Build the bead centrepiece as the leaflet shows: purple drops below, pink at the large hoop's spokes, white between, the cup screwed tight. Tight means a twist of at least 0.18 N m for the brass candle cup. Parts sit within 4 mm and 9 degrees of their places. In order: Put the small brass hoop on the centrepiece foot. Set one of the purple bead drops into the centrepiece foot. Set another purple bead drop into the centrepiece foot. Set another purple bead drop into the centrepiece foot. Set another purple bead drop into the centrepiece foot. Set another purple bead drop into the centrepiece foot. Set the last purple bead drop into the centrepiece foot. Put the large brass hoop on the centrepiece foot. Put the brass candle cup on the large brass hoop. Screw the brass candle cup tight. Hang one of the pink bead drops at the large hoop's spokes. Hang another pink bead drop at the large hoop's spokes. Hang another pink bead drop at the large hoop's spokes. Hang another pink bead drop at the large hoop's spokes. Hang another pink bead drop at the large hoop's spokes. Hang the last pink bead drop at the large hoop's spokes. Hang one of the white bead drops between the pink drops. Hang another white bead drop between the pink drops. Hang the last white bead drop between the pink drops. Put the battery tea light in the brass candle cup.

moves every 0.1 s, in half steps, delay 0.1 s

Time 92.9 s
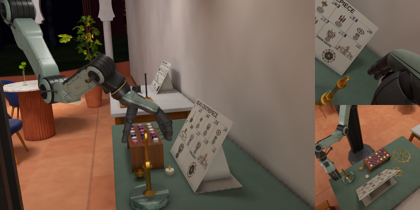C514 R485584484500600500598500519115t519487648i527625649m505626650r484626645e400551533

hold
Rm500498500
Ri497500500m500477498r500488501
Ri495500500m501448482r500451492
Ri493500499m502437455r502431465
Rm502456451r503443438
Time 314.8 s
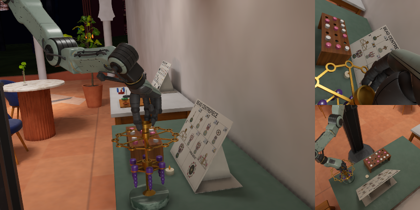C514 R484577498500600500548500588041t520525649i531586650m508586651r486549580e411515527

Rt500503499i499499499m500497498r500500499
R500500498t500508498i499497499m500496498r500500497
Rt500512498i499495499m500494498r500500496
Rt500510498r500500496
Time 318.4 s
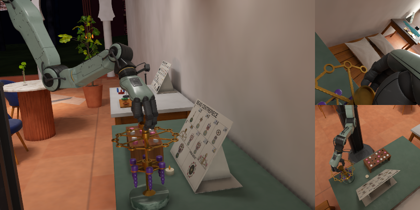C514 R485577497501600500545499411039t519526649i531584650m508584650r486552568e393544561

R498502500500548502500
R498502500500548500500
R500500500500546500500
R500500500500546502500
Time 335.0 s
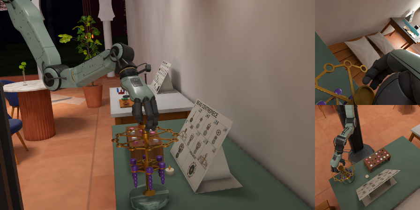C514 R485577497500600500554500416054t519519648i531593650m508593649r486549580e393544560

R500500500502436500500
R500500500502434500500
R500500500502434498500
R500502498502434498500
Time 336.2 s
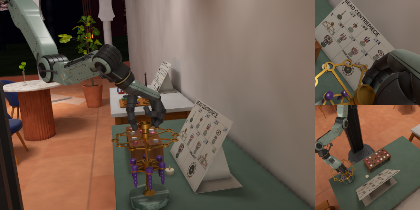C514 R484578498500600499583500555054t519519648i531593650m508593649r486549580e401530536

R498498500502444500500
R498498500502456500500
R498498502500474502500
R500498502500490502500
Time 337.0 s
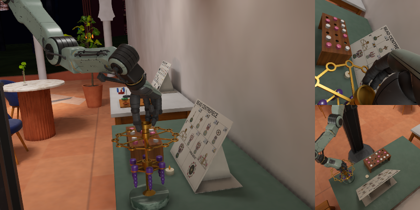C514 R484578498500600501548500588054t519519648i531593650m508593649r486549580e412514527

Rt500502500i500498500m500498500
Rt500506500i500494500m500495500
Rt500509500i500491500m500492500
Rt500511500i500490500m500490500
Rt500510500i500490500m500489500
Rt500500499i500499500m500501500
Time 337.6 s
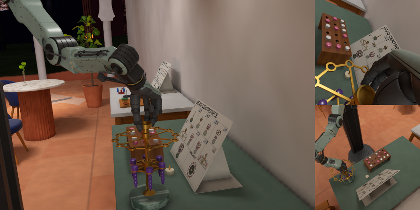C514 R484578498500600501548500588040t520526649i531585650m508586650r486549580e412515527

Rt500504499i499499499m500500499r500500498
Rt501509498i499497498m500498498r500500496
hold
Rt501510498i499494499m500495499r500500496
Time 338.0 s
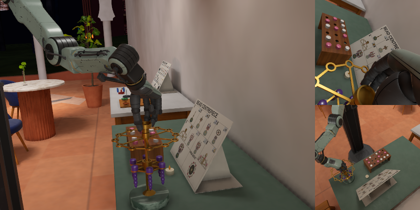C514 R484578498500600501548500588040t520526649i531585650m508585650r486549578e412515527

Rr500500497
Rr500500497
Rr500501497
R500500500500504500500
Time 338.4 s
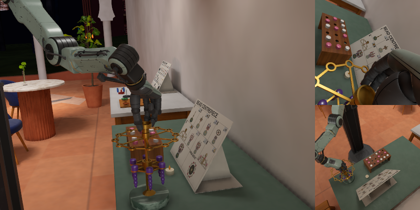C514 R484578498500600501548500588039t520526648i531584650m508585650r486549573e412515527

R500500500500512500500r500501497
R500498500500524500500
R502500500500536500500r500501497
R500500500500544500500
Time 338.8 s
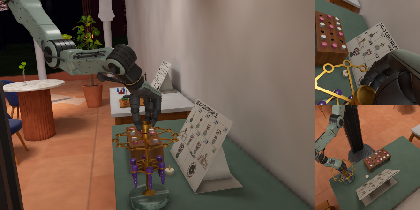C514 R484578498499600501556500583039t520526648i531584650m509585650r486550570e409518528

R500500500500546498500
R500500500500548498500
R500500500500548500500
R500500500500546500500
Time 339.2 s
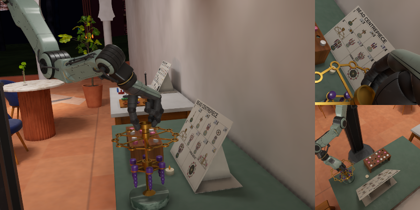C514 R484578498500600501582499558039t520526648i531584650m509585650r486551568e401529535

R500500500498546500500
R500500500498546500500
R500500500500546500500
R500500500500548498500
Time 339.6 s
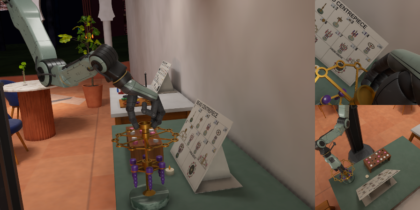C514 R484578498500600501597500525039t520526648i531584650m509585650r486551568e395536543

R500500500500546498500
R500498500498546500500
R500500500498548500500
R500500500500546500500
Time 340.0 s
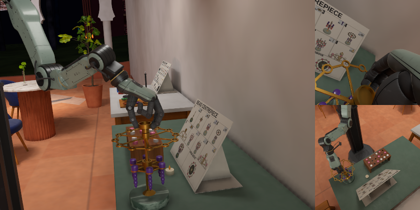C514 R485578497500600501599500489039t520526648i531584650m509585650r486551568e390541550

R500500500500546500500
R500500500498546500500
R502500500498546500500
R502500500500548500500
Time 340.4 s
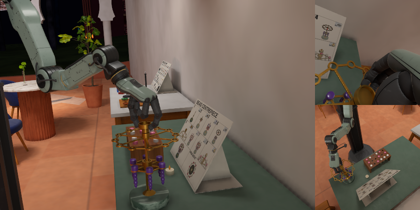C514 R485578497501600500589500454039t520526648i531584650m509585650r486551568e389544556

R500500500500548500500
R500500500500546500500
R500500500500546502500
R500500500500546502500
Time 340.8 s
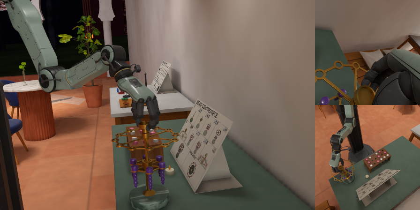C514 R485578497501600500566499425039t520526648i531584650m509584650r486551568e390544560

R500500500498546500500
R500500500498548500500
R500500500500548502500
R500500500500546502500
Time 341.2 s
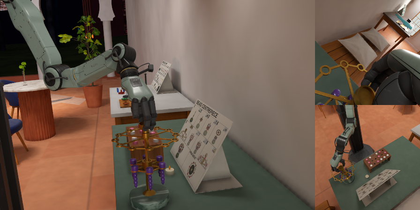C514 R485578497501600500535499406039t520526648i531584650m509584650r486551568e395543561

R500500500500546500500
R500500500500546500500
R500500500500546502500
R500500500500548502500
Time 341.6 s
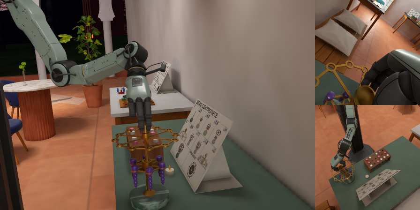C514 R485578496501600500499500400039t519526648i531584650m509584650r486551568e403539561

R500500500500548502500
R500500500500546500500
R500500500500546500500
R502500500500546502500
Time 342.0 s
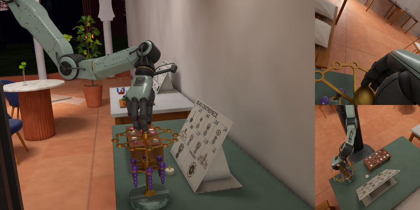C514 R484578496501600499463500407039t519526648i531584650m509584650r486551568e412532559

R502500500500546502500
R500500500500546500500
R500500500500546500500
R500500500502544500500
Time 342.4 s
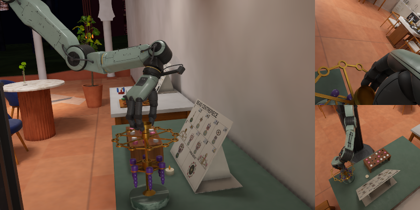C514 R484578496500600499432499426039t519526648i531584650m508584650r486551568e422522555

R500500500502536500500
R500500500500524500500i500495499m499495498r500501499
hold
hold
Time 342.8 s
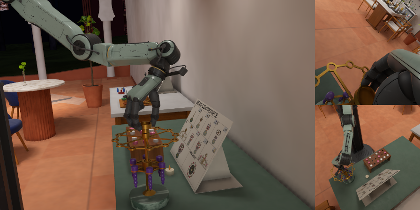C514 R484578496500600499415500447039t519526648i531584650m508584650r486551568e429513550

Rt501509499i499496499m500496499
Rt501504500i500498500m500498500
Rt500499500i500501500m500501500
hold
Ri500501500m500501500
Rt500499500i500501500m500501500
Rt500498500i500502500m500502500
